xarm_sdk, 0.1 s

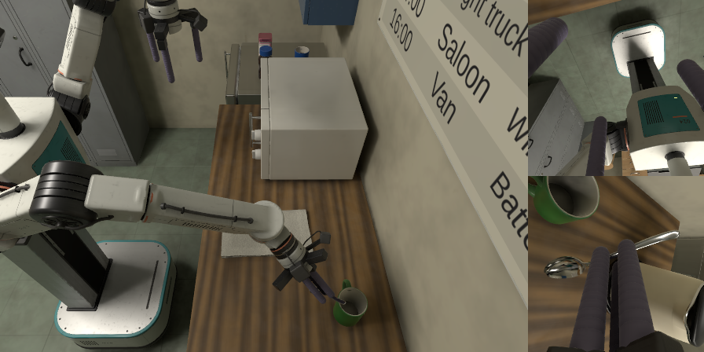R 881 -367 1049, 61 -42 -67, 69 -12 71, 12. L 502 112 1386, 0 0 -100, 0 -100 0, 116. Camera 725 -676 1842, 1 66 -75, 100 -1 0
right.set_servo_cartesian([881.1, -367.3, 1048.7, 133.2, 12.7, 67.0])
right.set_gripper_position(90)
left.set_servo_cartesian([502.0, 111.7, 1386.5, -179.9, 0.0, 0.1])
left.set_gripper_position(850)

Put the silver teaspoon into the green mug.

right.set_servo_cartesian([915.7, -365.9, 1050.6, 129.0, 17.1, 72.9])
right.set_gripper_position(53)
left.set_servo_cartesian([501.7, 112.0, 1386.5, -180.0, 0.0, 0.1])
